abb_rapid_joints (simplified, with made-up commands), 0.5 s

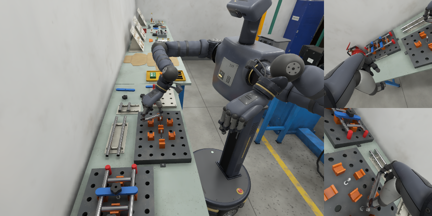R joints 91 15 -93 101 54 -78 79, 533 52 979, 0 0 -100, 98 20 0, 54, tips 15 -2 125, 15 90 126, 6 45 63, -10 42 56, -22 41 51. L joints 86 101 -53 133 93 -82 34, 364 381 1135, 0 0 -100, -100 0 0, 17, tips 15 -25 125, 15 -69 125, 7 -43 75, -10 -40 66, -22 -39 60. Torso joints 687. Base. Camera 698 717 1504, -25 -78 -57, -95 30 1
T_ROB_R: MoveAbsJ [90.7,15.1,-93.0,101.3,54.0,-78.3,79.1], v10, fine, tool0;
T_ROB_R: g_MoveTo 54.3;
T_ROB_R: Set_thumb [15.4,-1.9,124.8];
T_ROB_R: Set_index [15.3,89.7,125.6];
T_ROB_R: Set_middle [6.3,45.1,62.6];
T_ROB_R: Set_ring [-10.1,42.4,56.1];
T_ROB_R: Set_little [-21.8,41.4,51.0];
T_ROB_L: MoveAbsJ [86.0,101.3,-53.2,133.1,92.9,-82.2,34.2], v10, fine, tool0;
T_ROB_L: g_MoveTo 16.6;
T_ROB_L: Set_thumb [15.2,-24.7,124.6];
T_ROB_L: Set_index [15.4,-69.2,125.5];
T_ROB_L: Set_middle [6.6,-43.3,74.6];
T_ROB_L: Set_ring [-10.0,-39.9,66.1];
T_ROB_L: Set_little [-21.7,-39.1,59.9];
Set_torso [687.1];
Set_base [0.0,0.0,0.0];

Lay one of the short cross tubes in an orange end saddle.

T_ROB_R: MoveAbsJ [90.3,-5.8,-93.2,84.3,54.1,-92.9,99.1], v200, fine, tool0;
T_ROB_R: g_MoveTo 39.1;
T_ROB_R: Set_thumb [15.2,11.4,126.4];
T_ROB_R: Set_index [16.0,76.2,126.1];
T_ROB_R: Set_middle [6.3,44.8,62.9];
T_ROB_R: Set_ring [-10.3,42.7,55.8];
T_ROB_R: Set_little [-21.2,41.0,51.6];
T_ROB_L: MoveAbsJ [86.0,101.2,-53.0,133.0,93.0,-82.4,34.2], v10, fine, tool0;
T_ROB_L: g_MoveTo 16.3;
T_ROB_L: Set_thumb [15.2,-24.3,124.9];
T_ROB_L: Set_index [15.4,-69.5,125.8];
T_ROB_L: Set_middle [6.6,-43.3,74.7];
T_ROB_L: Set_ring [-10.1,-40.0,66.9];
T_ROB_L: Set_little [-21.3,-39.1,60.2];
